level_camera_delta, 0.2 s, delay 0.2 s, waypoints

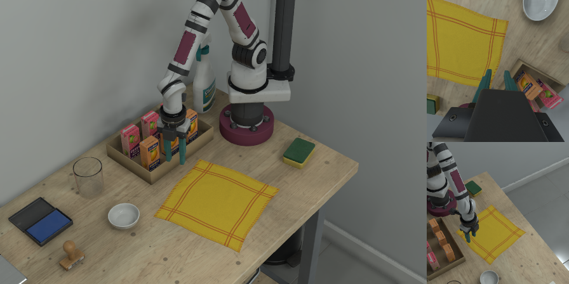R -106 1230 1323, 0 100 1, -95 0 32, 28. Camera 2245, 0 66 75, 100 0 0

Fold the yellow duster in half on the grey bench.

R507555500499519500500
